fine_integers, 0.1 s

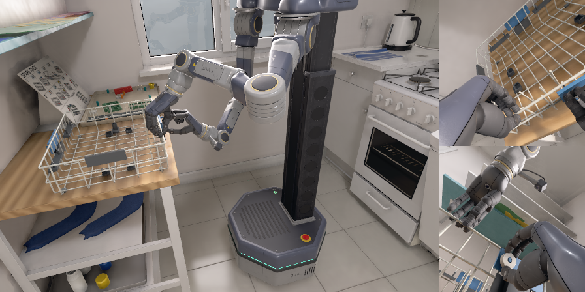R 496 61 909, 100 7 0, 0 0 100, 20, tips 14 30 124, 23 64 125, 6 64 125, -11 43 56, -22 42 51. L 515 162 938, 0 0 -100, -100 -7 0, 0, tips 15 -40 124, 21 -54 125, 4 -55 125, -12 -54 122, -27 -52 109. Base. Camera 496 989 1328, -18 -85 -50, -97 24 -6
49557,6130,90947,11725,12659,12604,1963,1430,2953,12352,2333,6403,12503,559,6430,12466,-1056,4282,5565,-2202,4170,5125,51491,16219,93836,-22977,21384,5,0,1524,-3955,12359,2054,-5434,12483,400,-5470,12496,-1233,-5379,12171,-2721,-5190,10925,0,0,0

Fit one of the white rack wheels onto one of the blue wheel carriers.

49780,6143,90983,11727,12666,12601,449,1554,4352,11951,2230,5742,12273,561,5793,12230,-1078,4311,5523,-2121,4077,5213,51458,16209,93812,-23003,21359,6,0,1712,-5349,11755,2013,-4674,12197,474,-4987,12259,-1239,-5013,12002,-2708,-5231,10925,15,-12,0
